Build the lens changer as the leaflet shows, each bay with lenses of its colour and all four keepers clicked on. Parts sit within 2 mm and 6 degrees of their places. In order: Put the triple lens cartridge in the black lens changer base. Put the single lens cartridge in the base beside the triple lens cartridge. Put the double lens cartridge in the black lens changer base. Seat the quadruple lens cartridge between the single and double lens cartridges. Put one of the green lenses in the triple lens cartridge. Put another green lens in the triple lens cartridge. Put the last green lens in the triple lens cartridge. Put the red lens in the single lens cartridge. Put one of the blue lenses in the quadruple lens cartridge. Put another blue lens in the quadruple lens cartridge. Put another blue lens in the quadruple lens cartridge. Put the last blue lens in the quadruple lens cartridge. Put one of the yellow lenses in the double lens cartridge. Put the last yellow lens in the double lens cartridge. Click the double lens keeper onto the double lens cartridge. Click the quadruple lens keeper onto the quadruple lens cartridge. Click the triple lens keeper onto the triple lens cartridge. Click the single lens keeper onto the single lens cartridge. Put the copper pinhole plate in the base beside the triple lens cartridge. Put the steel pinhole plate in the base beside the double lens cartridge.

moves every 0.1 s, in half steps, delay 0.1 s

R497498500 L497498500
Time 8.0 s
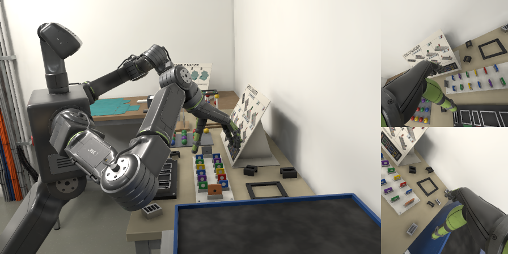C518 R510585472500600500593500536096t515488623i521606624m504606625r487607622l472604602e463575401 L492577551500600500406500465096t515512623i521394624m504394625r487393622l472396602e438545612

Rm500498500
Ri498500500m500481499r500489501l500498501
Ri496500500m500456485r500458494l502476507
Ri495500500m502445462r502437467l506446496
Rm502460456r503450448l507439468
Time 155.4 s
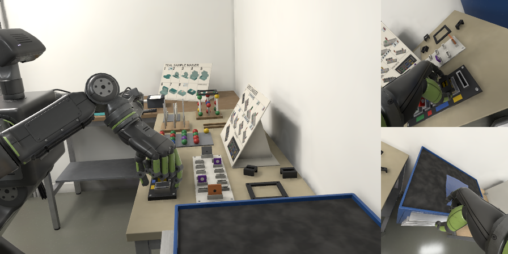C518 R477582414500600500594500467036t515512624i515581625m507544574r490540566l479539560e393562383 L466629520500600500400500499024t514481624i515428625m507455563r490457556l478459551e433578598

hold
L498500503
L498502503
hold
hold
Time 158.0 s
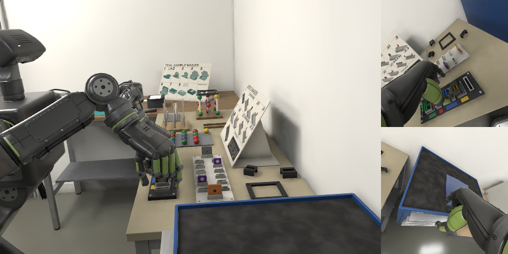C518 R477582414500600500594500467036t515512624i515581625m507544574r490540566l479539560e393562383 L466612520500600500400500499036t515488624i515419625m507456574r490460566l478461559e434569598

B507514474
B511521461
B514527450
B517532441
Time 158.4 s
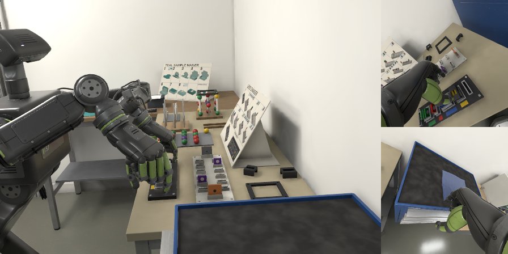C518 R470582410500600500590500457036t515512624i515581625m507544574r490540566l479539560e384562388 L470612516500600500401500510036t515488624i515419625m507456574r490460566l478461559e447569597

B519536433
B521538429
B521539428
B521539427
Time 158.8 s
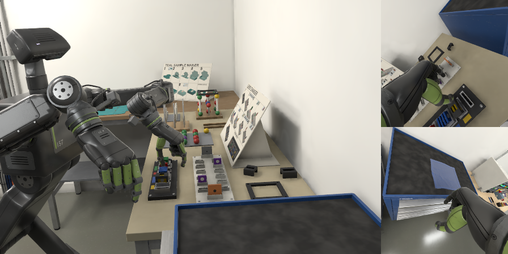C518 R457582404500600500581500441036t515512624i515581625m507544574r490540566l479539560e370562397 L477612508500600500404500529036t515488624i515419625m507456574r490460566l478461559e466569593

B521538429
B519534436
L499498502 B516530444
B513526453
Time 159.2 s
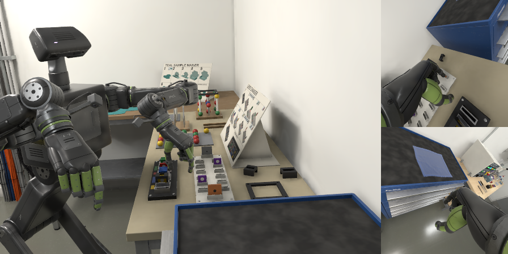C518 R442582400500600500566500425036t515512624i515581625m507544574r490540566l479539560e354562412 L483613498500600500412500548036t515488624i515419625m507456574r490460566l478461559e490569582

B510520463
B506512477
B503505490
hold
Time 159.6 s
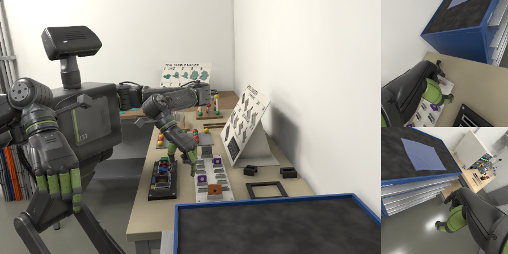C518 R434582400500600500559500419036t515512624i515581625m507544574r490540566l479539560e347562422 L485613493500600500417500556036t515488624i515419625m507456574r490460566l478461559e503569575

hold
hold
hold
hold
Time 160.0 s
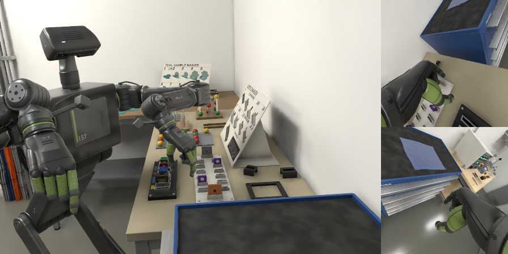C518 R434582399500600500559500419036t515512624i515581625m507544574r490540566l479539560e347562422 L485612492500600500417500556036t515488624i515419625m507456574r490460566l478461559e503569575

L520500513497490500500t500502500i500498500
L540500520495478504500
L552502527494470505500
L560504531492466504500
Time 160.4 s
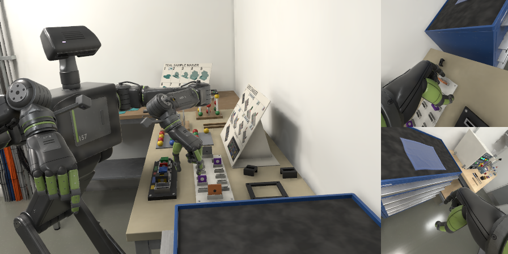C518 R434582399500600500559500419036t515512624i515581625m507544574r490540566l479539560e347562422 L492613496498600497410500544038t515490624i515417625m507456574r490460566l478461559e503570579

L563502533492466501500
L565502534492466501500
L563504533492464501500e503504532
L564504531492464501500e502500527
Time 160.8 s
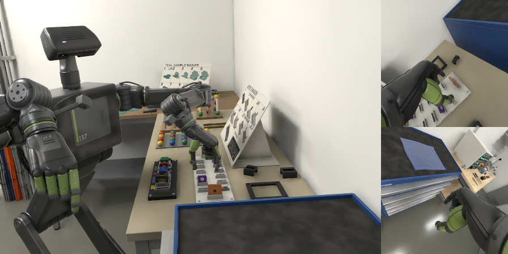C518 R434582399500600500559500419036t515512624i515581625m507544574r490540566l479539560e347562422 L505614502498600491402500522038t515490624i515417625m507456574r490460566l478461559e504572585

L564502531492464501500
L561502532490464500500
L561500532491464498500
L563504533491466498500
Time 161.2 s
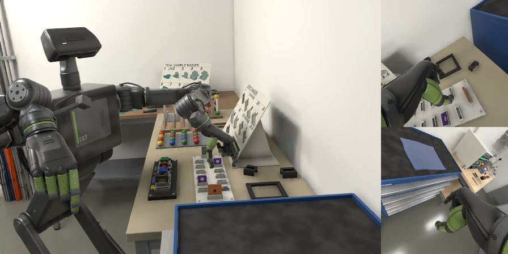C518 R434582399500600500559500419036t515512624i515581625m507544574r490540566l479539560e348563422 L521615508501599483400500490038t515490624i515417625m507456574r490460566l478461559e504574592

L561504532491466498500
L561502532491464498500
L561502532491464496500
L561504532492464494500e499502504
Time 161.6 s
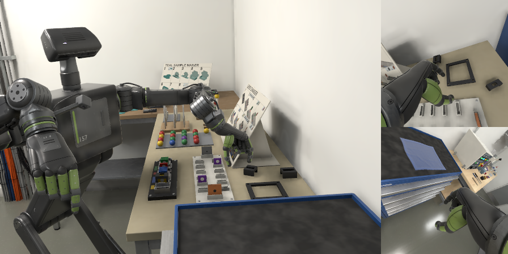C518 R434582399500600500559500419036t515512624i515581625m507544574r490540566l479539560e348563422 L534616514507597478405499467038t515490624i515417625m507456574r490460566l478461559e504575594

L561504532492464497500e500498497
L561502532491466496500
L560504531492466494500
L560502531495464494500
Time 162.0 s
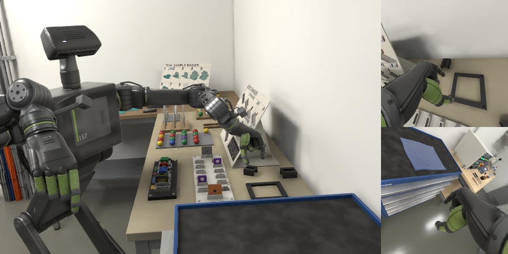C518 R434582399500600500559500419036t515512624i515581625m507544574r490540566l479539560e347562422 L550617521518595475420499440038t515490624i515417625m507456574r490460566l478461559e504576594

L561502529495464494500
L561502529493466492500
L558502529493466492500
L560504531494464491500
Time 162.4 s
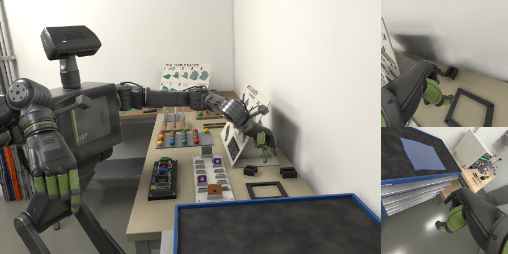C518 R434582399500600500559500419036t515512624i515581625m507544574r490540566l479539560e347562422 L564618527529593477439499421038t515490624i515417625m507456574r490460566l478461559e504577589

L561506529494464491500e498496463
L559508528496466492500
L547520524497466490500
L532538517497468490500
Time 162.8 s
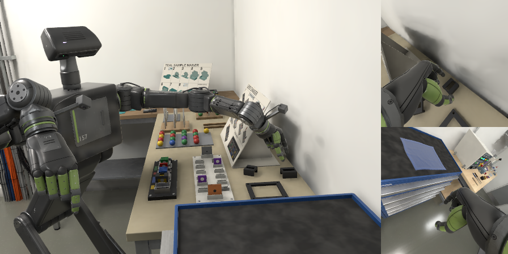C518 R434582399500600500559500419036t515512624i515581625m507544574r490540566l479539560e347563422 L578621533540590483462499408038t515490624i515417625m507456574r490460566l478461559e503578579

L517544511499480494500
L506538505
L500526503
L498518503
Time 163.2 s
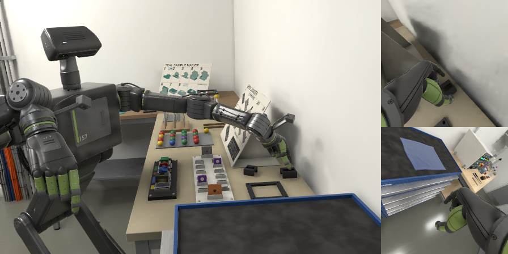C518 R434582399500600500559500419036t515512624i515581625m507544574r490540566l479539560e347563422 L580630534543589487470500404038t515490624i515417625m507456574r490460566l478461559e502582574

hold
hold
hold
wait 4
L495514506
